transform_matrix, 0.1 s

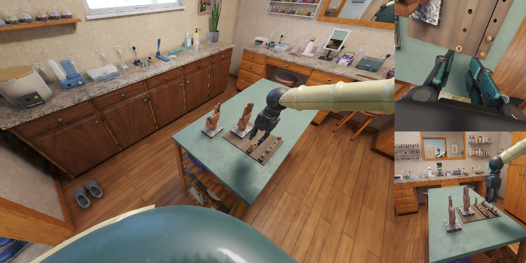R 673 130 149, 1 6 -100, -11 -99 -6, 34. Base. Camera 112 51 685, 54 45 -71, 64 -77 0
matrix: 0.994 -0.109 0.013 0.673 -0.110 -0.992 0.063 0.130 0.006 -0.064 -0.998 0.149; gripper: 0.034
base: 0.000 0.000 0.000

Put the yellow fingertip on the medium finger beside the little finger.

matrix: 0.994 -0.109 0.009 0.670 -0.110 -0.992 0.057 0.089 0.003 -0.058 -0.998 0.117
